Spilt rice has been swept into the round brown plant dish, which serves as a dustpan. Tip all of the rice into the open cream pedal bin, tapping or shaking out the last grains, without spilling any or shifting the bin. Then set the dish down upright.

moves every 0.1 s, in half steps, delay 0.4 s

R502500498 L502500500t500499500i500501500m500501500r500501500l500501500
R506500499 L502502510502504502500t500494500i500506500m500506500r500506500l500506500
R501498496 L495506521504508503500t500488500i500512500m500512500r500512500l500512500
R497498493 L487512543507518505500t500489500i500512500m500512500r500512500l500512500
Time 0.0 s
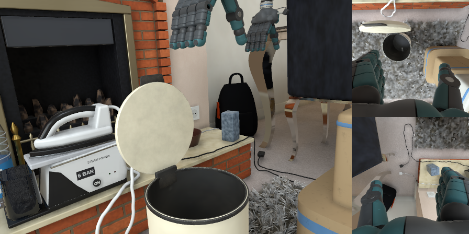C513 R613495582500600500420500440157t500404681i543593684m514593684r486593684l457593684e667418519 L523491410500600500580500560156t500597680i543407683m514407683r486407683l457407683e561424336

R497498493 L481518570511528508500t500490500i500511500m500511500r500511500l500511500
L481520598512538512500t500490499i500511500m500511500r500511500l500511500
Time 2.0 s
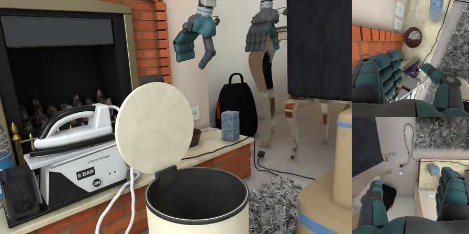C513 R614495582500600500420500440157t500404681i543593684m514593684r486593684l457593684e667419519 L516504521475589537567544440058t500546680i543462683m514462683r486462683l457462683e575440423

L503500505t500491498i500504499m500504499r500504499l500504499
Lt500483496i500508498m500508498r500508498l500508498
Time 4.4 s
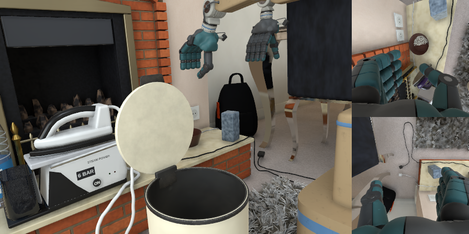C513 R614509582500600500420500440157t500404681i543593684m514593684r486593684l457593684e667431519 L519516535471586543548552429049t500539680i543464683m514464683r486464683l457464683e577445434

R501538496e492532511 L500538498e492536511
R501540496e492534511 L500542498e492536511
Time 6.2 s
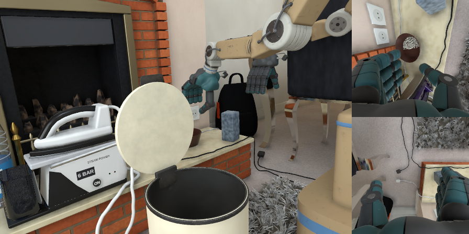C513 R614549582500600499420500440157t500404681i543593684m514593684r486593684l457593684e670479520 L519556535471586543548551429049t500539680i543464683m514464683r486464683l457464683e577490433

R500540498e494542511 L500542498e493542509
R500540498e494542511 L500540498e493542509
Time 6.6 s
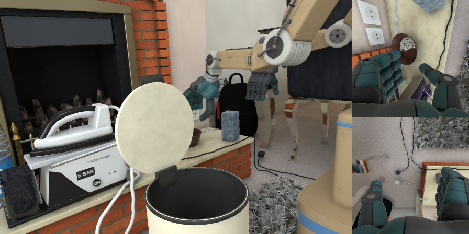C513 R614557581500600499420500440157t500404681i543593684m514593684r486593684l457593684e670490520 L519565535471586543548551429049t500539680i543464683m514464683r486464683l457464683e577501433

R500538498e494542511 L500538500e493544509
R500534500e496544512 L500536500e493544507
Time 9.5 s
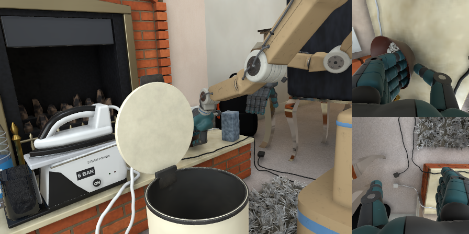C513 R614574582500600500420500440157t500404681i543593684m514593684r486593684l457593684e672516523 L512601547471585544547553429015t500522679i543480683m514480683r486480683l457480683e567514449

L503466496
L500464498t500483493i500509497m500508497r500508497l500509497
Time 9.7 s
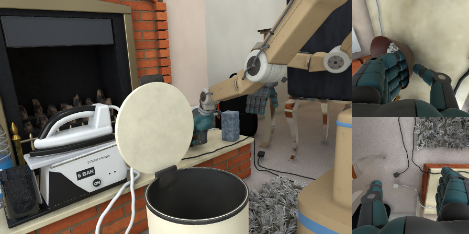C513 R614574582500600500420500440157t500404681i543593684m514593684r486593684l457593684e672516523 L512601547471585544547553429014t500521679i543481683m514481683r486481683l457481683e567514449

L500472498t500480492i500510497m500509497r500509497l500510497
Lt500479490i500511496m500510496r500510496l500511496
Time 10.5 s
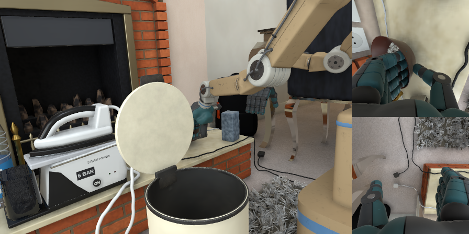C513 R614574582500600500420500440157t500404681i543593684m514593684r486593684l457593684e672516523 L513593546471585544547552429011t500519678i543482683m514482683r486482683l457482683e569517445

hold
hold
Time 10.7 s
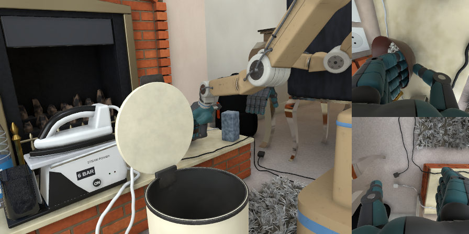C513 R614574582500600500420500440157t500404681i543593684m514593684r486593684l457593684e672516523 L513593547471585544547553429011t500519678i543482683m514482683r486482683l457482683e568517445

L500498498
hold
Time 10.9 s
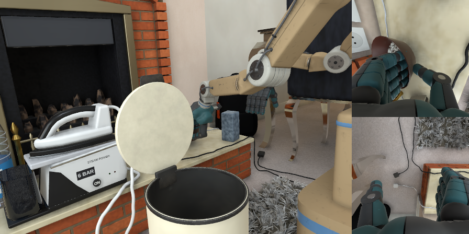C513 R614574582500600500420500440157t500404681i543593684m514593684r486593684l457593684e672516523 L513593547471585544547553429011t500519678i543482683m514482683r486482683l457482683e568517445

L503500496502500500500
L514500486502504500500i500512495
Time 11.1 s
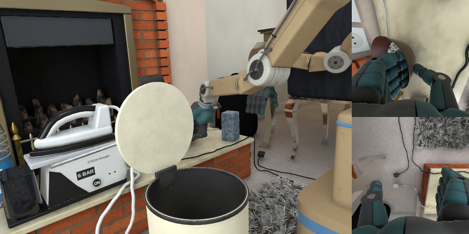C513 R614574582500600500420500440157t500404681i543593684m514593684r486593684l457593684e672516523 L513593547471585544547553429011t500519678i543482683m514482683r486482683l457482683e568516446

L531500472504512499500
L553496445507520497500
L567494421509524497500
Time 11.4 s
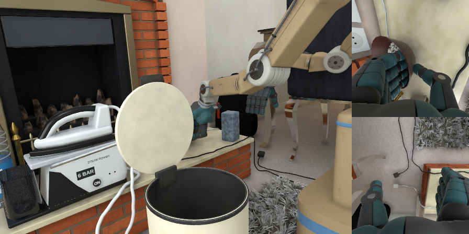C513 R614574582500600500420500440157t500404681i543593684m514593684r486593684l457593684e672516523 L513593547471585544547553429011t500519678i543482683m514482683r486482683l457482683e568516446

L568492397510526500500
L558488381510524502500
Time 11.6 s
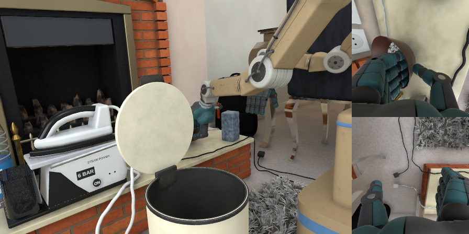C513 R614574582500600500420500440157t500404681i543593684m514593684r486593684l457593684e672516523 L515593545472585545545553428011t500519678i543482683m514482683r486482683l457482683e569518444

L542486369509518505500
L526486366509512507500
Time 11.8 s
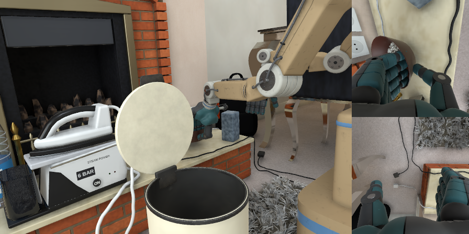C513 R614574582500600499420500440157t500404681i543593684m514593684r486593684l457593684e672516523 L521592539477584549540554426011t500519678i543482683m514482683r486482683l457482683e573524436

L516486365507508509500t500479491
L513484364506504511500
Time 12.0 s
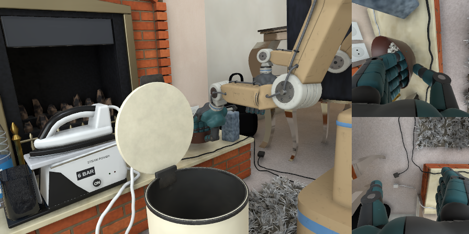C513 R614574582500600499420500440157t500404681i543593684m514593684r486593684l457593684e672516523 L528591527481582554533557425011t500519678i543482683m514482683r486482683l457482683e579531422

L509484364504500513500
L505484361504500513500
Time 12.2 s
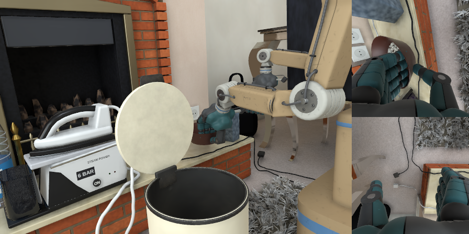C513 R614574582500600499420500440157t500404681i543593684m514593684r486593684l457593684e672515523 L532589513482580558527561425011t500519678i543482683m514482683r486482683l457482683e586535407

L505480363504500515500
L509480364502498516500
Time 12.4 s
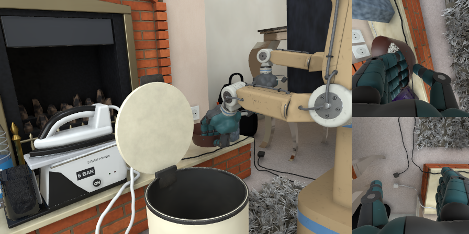C513 R614574582500600499420500440157t500404681i543593684m514593684r486593684l457593684e672515523 L534587499481578560523563426011t500519678i543482683m514482683r486482683l457482683e590536393

L508478368500498516500
L508476370500498516500
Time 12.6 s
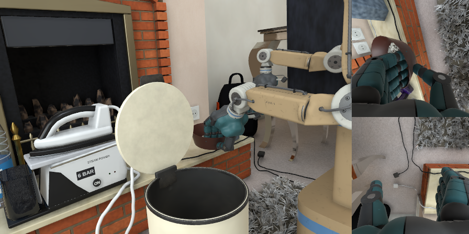C513 R614574582500600499420500440157t500404681i543593684m514593684r486593684l457593684e672515523 L535584484477576561520565427011t500519678i543482683m514482683r486482683l457482683e595535378

L508470368499500518500
L509466364497500520500
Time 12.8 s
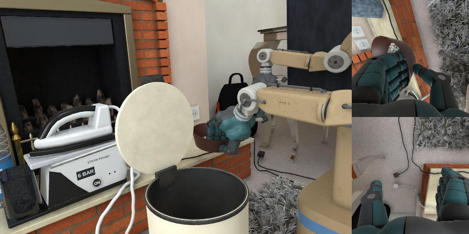C513 R614574582500600500420500440157t500404681i543593684m514593684r486593684l457593684e672515523 L536582470473573562516567428011t500519678i543482683m514482683r486482683l457482683e598530363

L509464364493500519500
L508464366491500519500
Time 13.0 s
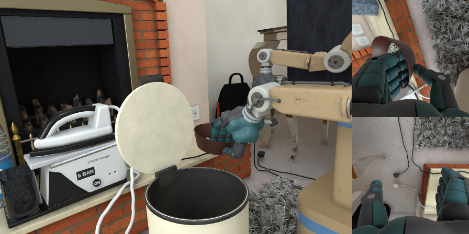C513 R614574582500600500420500440157t500404681i543593684m514593684r486593684l457593684e671515523 L536579456468572562512568427011t500519678i543482683m514482683r486482683l457482683e602524349

L505462371485502520500
L499460376480504523500
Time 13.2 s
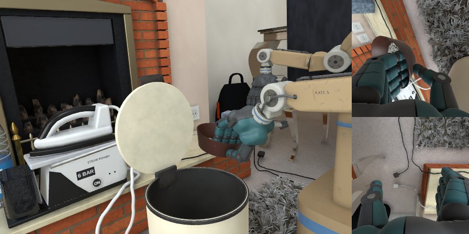C513 R614574582500600500420500440157t500404681i543593684m514593684r486593684l457593684e671515523 L537575442463570561508568427011t500519678i543482683m514482683r486482683l457482683e604514336

L481460384476500525500
L462462393473496528500
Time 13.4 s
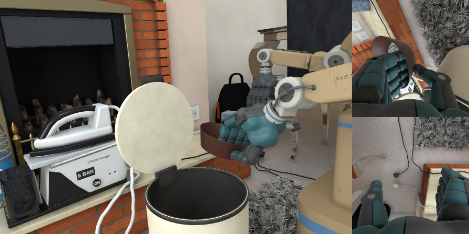C513 R614574582500600500420500440157t500404681i543593684m514593684r486593684l457593684e671515523 L538571427459570559504566425011t500519678i543482683m514482683r486482683l457482683e604500323

L436460405473492530500
L415462410471488532500
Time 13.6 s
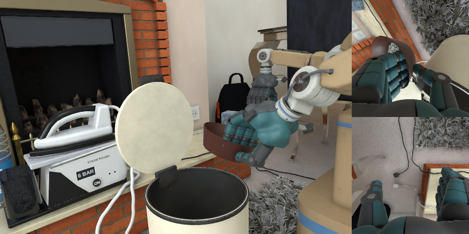C513 R614574582500600500420500440157t500404681i543593684m514593684r486593684l457593684e671515523 L539567414455570555498561421011t500519678i543482683m514482683r486482683l457482683e601484314

L404466415469488534500
L402472412465488533500
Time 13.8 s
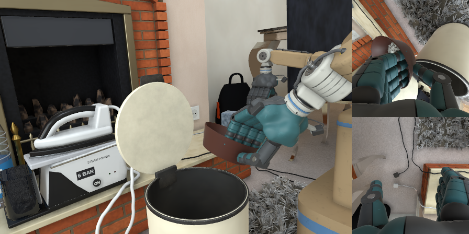C513 R614574582500600500420500440157t500404681i543593684m514593684r486593684l457593684e671515523 L536562401450571549493553415011t500519678i543482683m514482683r486482683l457482683e595469308

L407478417461492532500
L418480427457498532500
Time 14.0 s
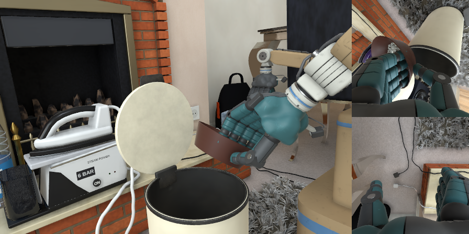C513 R614574582500600500420500440157t500404681i543593684m514593684r486593684l457593684e671515523 L529558391442571540491543410011t500519678i543482683m514482683r486482683l457482683e585457307

L436480440457504532500t500480492i500513495l500513495
L457478453460508534500
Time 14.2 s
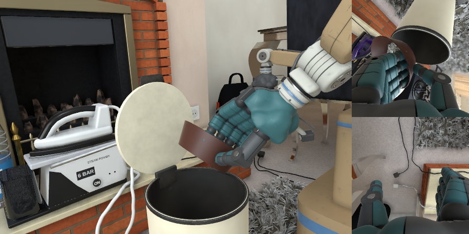C513 R614574582500600500420500440157t500404681i543593684m514593684r486593684l457593684e671515523 L518554382433568529490531405011t500519678i543482683m514482683r486482683l457482683e574449310

L479480466466512535500
L493482477471514534500
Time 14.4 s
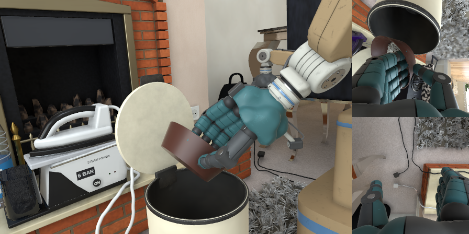C513 R614574582500600500420500440157t500404681i543593684m514593684r486593684l457593684e671515523 L509552374425564518489515402011t500519678i543482683m514482683r486482683l457482683e566444313

L503484490477512533500
L509486497479510531500
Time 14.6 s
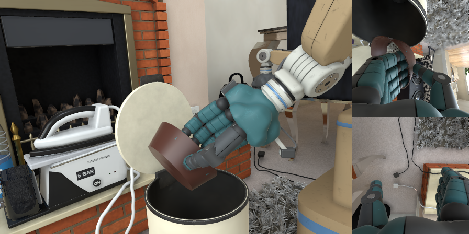C513 R614574582500600500420500440157t500404681i543593684m514593684r486593684l457593684e671515523 L502550368419558511486499401011t500519678i543482683m514482683r486482683l457482683e565445314

L514488502481510530500
L517490505482508528500
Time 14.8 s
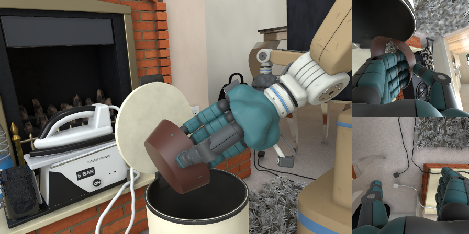C513 R614574582500600500420500440157t500404681i543593684m514593684r486593684l457593684e671515523 L501548365413549509482485403011t500520678i543482683m514482683r486482683l457482683e572450311

L521492507482506528500
L521494507482506528500
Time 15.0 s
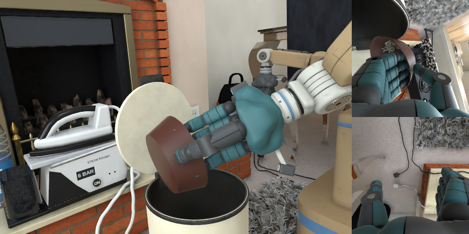C513 R614574582500600500420500440157t500404681i543593684m514593684r486593684l457593684e671515523 L501546364408539509480474405011t500520679i543482683m514482683r486482683l457482683e582457308

L521496509482504526500
L523498512482504526500
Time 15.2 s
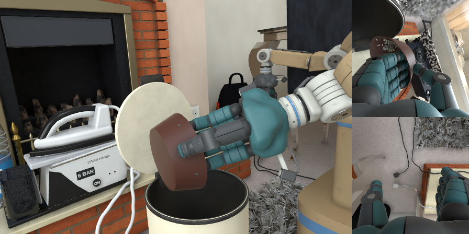C513 R614574582500600500420500440157t500404681i543593684m514593684r486593684l457593684e671515523 L502544365405530510480465408011t500520679i543482683m514482683r486482683l457482683e591465308

L522498513482504526500
L523498512480502525500
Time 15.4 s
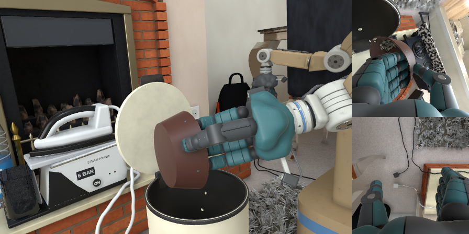C513 R614574582500600500420500440157t500404681i543593684m514593684r486593684l457593684e671515523 L505543366403521510482457412011t500520679i543482683m514482683r486482683l457482683e600472309

L522498513480500525500
L524500514480500523500
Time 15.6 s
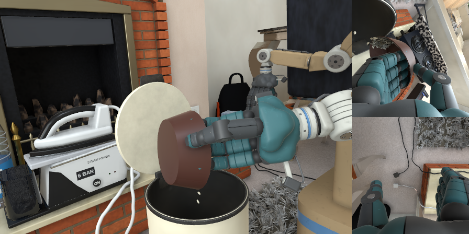C513 R614574582500600500420500440157t500404681i543593684m514593684r486593684l457593684e671515523 L507542367401512510485449415011t500520679i543482683m514482683r486482683l457482683e608478311

L520502515485502518500
L514504512490502511500
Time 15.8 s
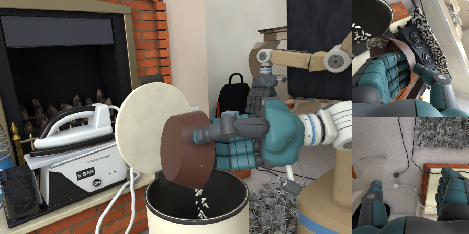C513 R614574582500600500420500440157t500404681i543593684m514593684r486593684l457593684e671515523 L509541368401504511489441420011t500520679i543482683m514483683r486483683l457482683e614484314

hold
L502502500500500502500
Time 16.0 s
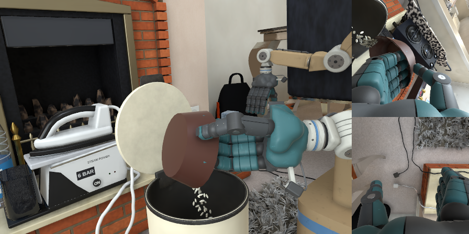C513 R614574582500600500420500440157t500404681i543593684m514593684r486593684l457593684e671515523 L512541370401495510495434425011t500520679i543483683m514483683r486483683l457482683e619489318

L500502500
hold
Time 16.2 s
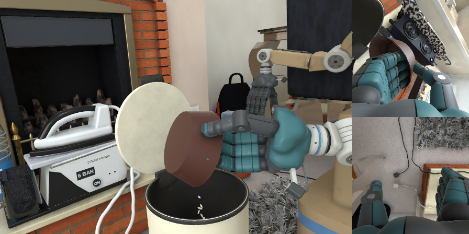C513 R614574582500600500420500440157t500404681i543593684m514593684r486593684l457593684e671515523 L514541372401490512499430428011t500520679i543483683m514483682r486483682l457482683e623493321

hold
hold
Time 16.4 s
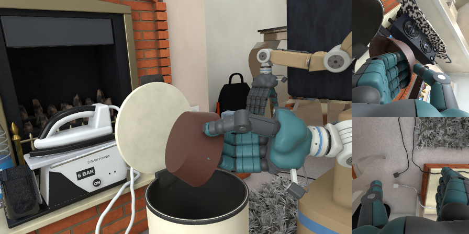C513 R614574582500600500420500440157t500404681i543593684m514593684r486593684l457593684e671515523 L514541372401489512499430429011t500520679i543483683m514483682r486483682l457482683e624494322

L501504496
L499504496
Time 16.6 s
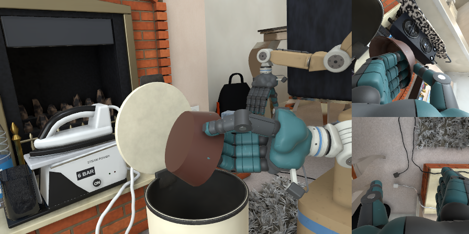C513 R614574582500600500420500440157t500404681i543593684m514593684r486593684l457593684e671515523 L514541373401489512500430429011t500520679i543483683m514483682r486483682l457482683e624494322

hold
hold
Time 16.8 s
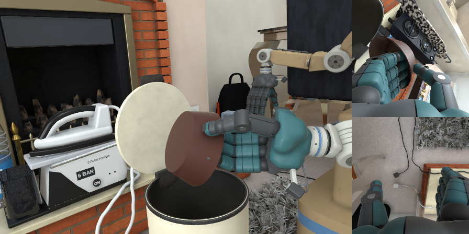C513 R614574582500600500420500440157t500404681i543593684m514593684r486593684l457593684e671515523 L514541373401489512500430429011t500520679i543483683m514483682r486483682l457482683e624494322

hold
L487482494
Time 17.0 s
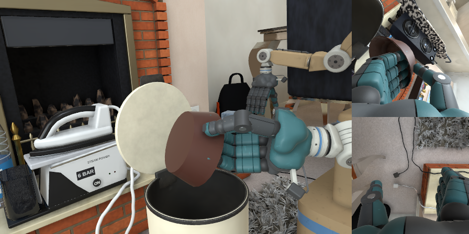C513 R614574582500600500420500440157t500404681i543593684m514593684r486593684l457593684e671515523 L514541372401489512500430429011t500520679i543483683m514483682r486483682l457482683e624494322

L477466492
L494492499
L517526505
